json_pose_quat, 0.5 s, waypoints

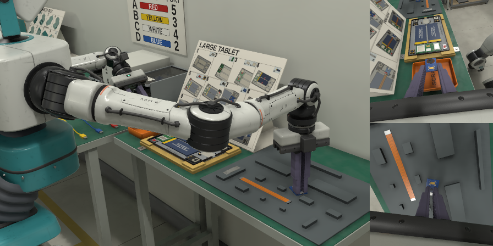R 484 -546 14, 0 0 -100, 85 -53 0, 8. L 535 83 61, -11 -75 -66, -99 14 0, 31. Base. Camera -445 -1085 654, 65 65 -39, 69 -72 -7
{"right": {"position": [0.484, -0.546, 0.014], "rotation": [0.001, 0.876, 0.483, 0.000], "gripper": 0.008}, "left": {"position": [0.535, 0.083, 0.061], "rotation": [0.314, 0.596, -0.687, 0.272], "gripper": 0.031}, "base": [0.000, 0.000, 0.000]}

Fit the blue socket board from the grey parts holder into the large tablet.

{"right": {"position": [0.486, -0.540, 0.045], "rotation": [0.000, 0.875, 0.483, -0.001], "gripper": 0.007}, "left": {"gripper": 0.026}}
